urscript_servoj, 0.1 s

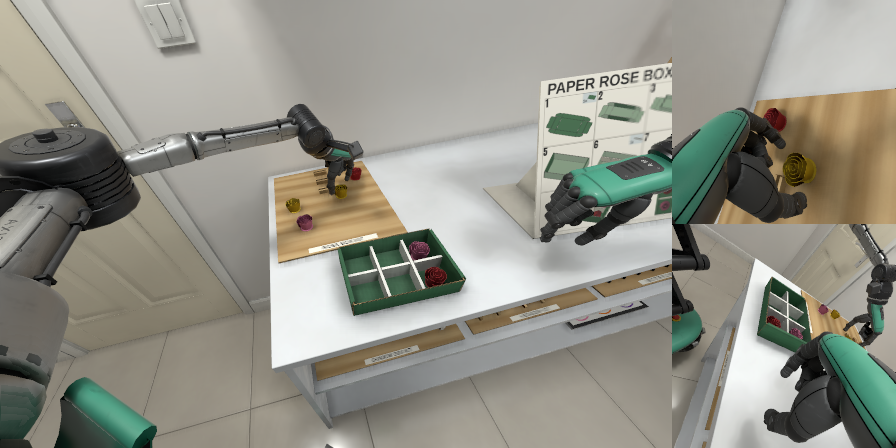R joints 99 43 -80 67 129 -89 -83, 573 -176 876, -5 13 -99, -31 94 14, 25, tips 14 19 125, 15 75 125, 7 43 74, -10 40 66, -22 40 59. L joints 111 48 -104 80 73 -50 26, 697 270 827, 3 14 -99, -98 21 0, 37, tips 15 -11 124, 15 -83 126, 7 -44 74, -10 -40 66, -22 -40 60. Torso joints 148. Base. Head 23 29. Camera 195 36 1190, 65 34 -68, 38 -92 -10
servoj([1.7302, 0.7451, -1.4006, 1.1617, 2.2465, -1.5562, -1.4560]) # right
rq_move(188) # right
set_thumb([0.014, 0.019, 0.125]) # right
set_index([0.015, 0.075, 0.125]) # right
set_middle([0.007, 0.043, 0.074]) # right
set_ring([-0.010, 0.040, 0.066]) # right
set_little([-0.022, 0.040, 0.059]) # right
servoj([1.9311, 0.8410, -1.8132, 1.3918, 1.2658, -0.8704, 0.4520]) # left
rq_move(157) # left
set_thumb([0.015, -0.011, 0.124]) # left
set_index([0.015, -0.083, 0.126]) # left
set_middle([0.007, -0.044, 0.074]) # left
set_ring([-0.010, -0.040, 0.066]) # left
set_little([-0.022, -0.040, 0.060]) # left
set_torso([0.148])
set_base([0.000, 0.000, 0.0000])
set_head([0.4030, 0.5102])

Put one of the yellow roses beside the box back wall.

set_thumb([0.015, 0.019, 0.125]) # right
set_middle([0.006, 0.043, 0.074]) # right
set_ring([-0.010, 0.041, 0.066]) # right
servoj([1.9078, 0.8396, -1.8163, 1.3906, 1.2448, -0.8490, 0.4666]) # left
rq_move(156) # left
set_index([0.015, -0.082, 0.126]) # left
set_middle([0.007, -0.044, 0.073]) # left
set_little([-0.021, -0.040, 0.060]) # left
set_base([0.000, 0.000, -0.0001])
